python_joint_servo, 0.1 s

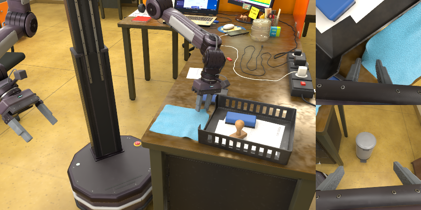R joints -9 4 34 90 -69 -36 -20, 449 -293 911, 56 41 -72, 74 -64 21, 110. L joints 5 9 19 62 -46 -66 23, 421 305 774, 0 -19 -98, 0 -98 19, 32. Torso joints 916. Camera 1209 -262 1403, -76 36 -54, 45 89 -4
right.servo_j([-0.163, 0.076, 0.600, 1.578, -1.203, -0.626, -0.342])
right.gripper.move(0.110)
left.servo_j([0.089, 0.149, 0.330, 1.076, -0.795, -1.158, 0.394])
left.gripper.move(0.032)
torso.move(0.916)

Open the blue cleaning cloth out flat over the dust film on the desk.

left.servo_j([0.079, 0.131, 0.359, 1.125, -0.832, -1.199, 0.415])
